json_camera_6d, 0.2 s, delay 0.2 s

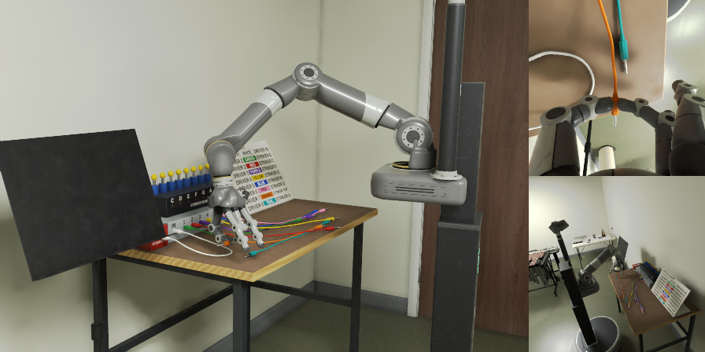R -103 205 1836, 12 99 3, 71 -6 -70, 5, tips 0 -17 157, 30 99 175, 0 10 160, -30 99 174. Base. Camera 545, 1 -99 -16
{"arm": {"position": [-0.103, 0.205, 1.836], "rotation": [0.698, -0.102, 0.709, 0.707, -0.065, -0.704], "gripper": 0.005, "thumb": [0.000, -0.017, 0.157], "index": [0.030, 0.099, 0.175], "middle": [0.000, 0.010, 0.160], "ring": [-0.030, 0.099, 0.174]}, "base": [0.000, 0.000, 0.000]}

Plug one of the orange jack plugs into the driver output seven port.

{"arm": {"position": [-0.102, 0.197, 1.835], "rotation": [0.698, -0.102, 0.709, 0.707, -0.065, -0.705], "gripper": 0.000, "thumb": [0.000, -0.001, 0.148], "index": [0.030, 0.095, 0.177], "middle": [0.000, -0.016, 0.141], "ring": [-0.030, 0.095, 0.177]}, "base": [0.000, 0.000, 0.000]}
